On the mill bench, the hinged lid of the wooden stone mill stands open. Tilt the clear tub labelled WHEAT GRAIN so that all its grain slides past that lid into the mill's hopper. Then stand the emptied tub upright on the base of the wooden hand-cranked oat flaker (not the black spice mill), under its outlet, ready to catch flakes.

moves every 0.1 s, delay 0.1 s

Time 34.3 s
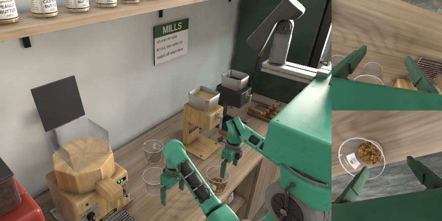C531 R577726485500600501568499573104e653686435 L508726446500600498433498426104e558688371

hold
R500496500 L501500499499503501500
R500490500 L503501497496507503500
R500483500 L506502494494511506500
R500480500 L507502493492515507500
R502482499 L507502492492516508500
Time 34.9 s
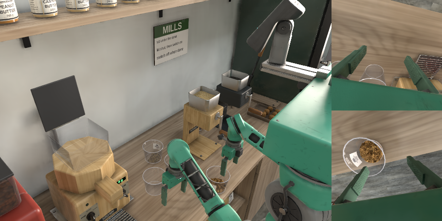C531 R577720485500600502568499573104e652685436 L510726443492599492423488437104e561688370

R505486500 L506502492491517508500
R512490500 L506502492491517508500
R519494500 L506502492491517508500
R524497499 L506501492491516508500
R526499499 L507502492491516508500
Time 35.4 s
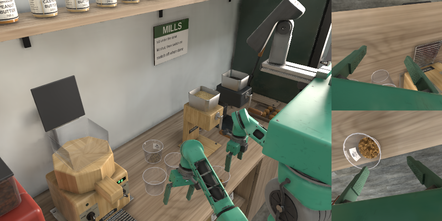C531 R584715485499600502568499573104e656683433 L512727440474595482412469465104e565689367

R526500499 L506501494491516508500
R524501499 L506501495492517508500
R520501499 L506501495492517507500
R516500499 L506501494491517508500
R511500499 L506501494491516508500
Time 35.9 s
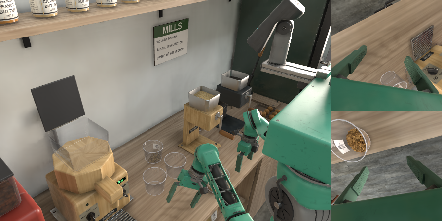C531 R595715485499600501568499573104e663682427 L515727437456587478411454497104e569690362

R507500500 L506500494492516508500
L506500494492516508500
L507500495491516508500
R500500500 L507501497491517508500
L507501497491517508500
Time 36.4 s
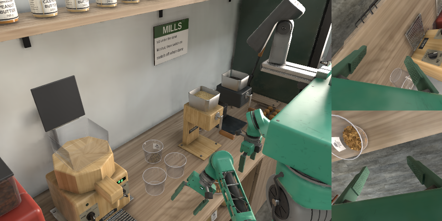C531 R597715485500600501568499573104e664682426 L518727435438576481422444529104e573692354

L506501496492516508500
L506501496491516508500
L506500496491517508500
L507499497492517507500
L507500497492517508500
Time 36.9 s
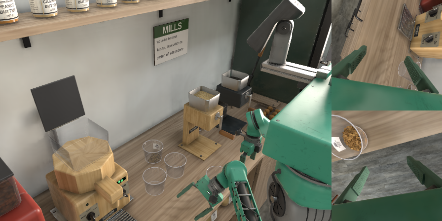C531 R597715485500600501568499573104e664682426 L521727433424565491443441558104e574692345

L507500497492516508500
L507501497491516508500
L507500498491516508500
L508500497491517508500
L508500497492517508500
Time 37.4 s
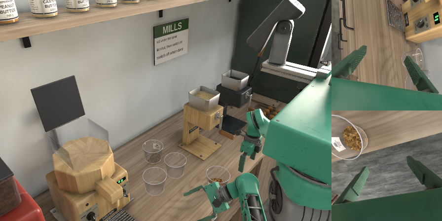C531 R597715485500600501568499573104e664682426 L525727432415553506472446579104e573691334

L508500497492516507500
L508500498492516507500
L509500498491516508500
L510501498491517508500
L510502498492517508500
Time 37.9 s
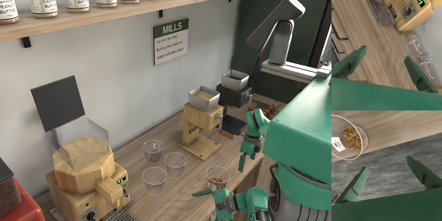C531 R597715485500600501568499573104e664682426 L530727431413543523503457590104e569689324

L510501498492517508500
L510501498492516508500
L511501499491516508500
L512501499492516508500
L512501498492517508500
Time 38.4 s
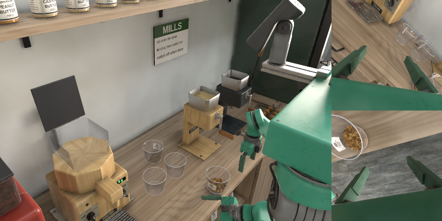C531 R597715485500600501568499573104e664682426 L536727431417536542534473590104e564685315

L512502497492517507500
L511502498491517507500
L511502498491516508500
L510502498492515508500
L509501498494513506500
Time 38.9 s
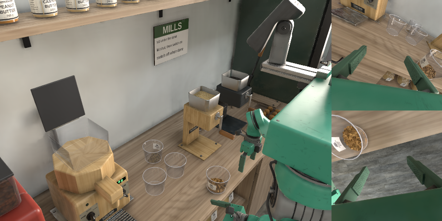C531 R597715485500600501568499573104e664682426 L542728430427533559561493579104e559680306

L508501499495510504500
L504501500497507503500
hold
L499501501
hold
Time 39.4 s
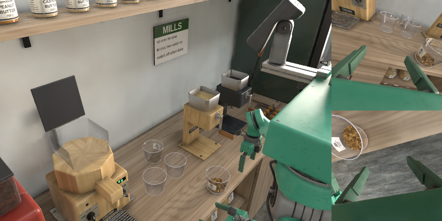C531 R597715485500600501568499573104e664682426 L544729430432533565569499572104e558678303

hold
hold
B500499500
B500491500
B500478500
B500464500
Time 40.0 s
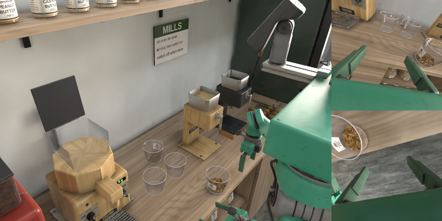C531 R599715487500600501568499573104e667682429 L546729432432533565569499572104e560678306

B500452500
B500442500
L501500501 B500438500
B500438500
B500441500
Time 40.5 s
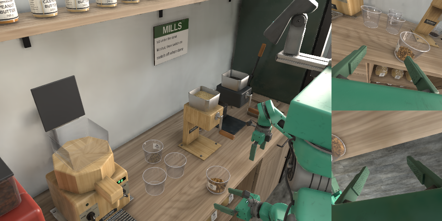C531 R619715509500600502568499573104e686682450 L566729454432533565569499572104e580678328

B500449500
B500459500
B500473500
B500488500
hold
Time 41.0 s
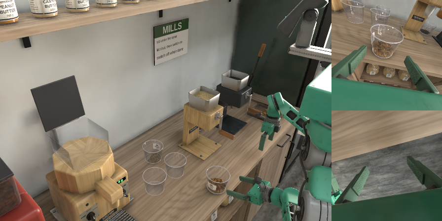C531 R632715523500600502568499573104e699682464 L579729468432533565569499573104e593678341

hold
hold
hold
hold
hold
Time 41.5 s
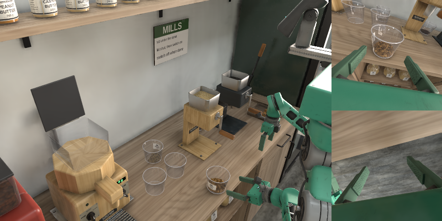C531 R631715522500600501568499573104e699682464 L578729467432533565569499572104e593678341

L491506506
L482512512
L476517518
L475518520
L475517520
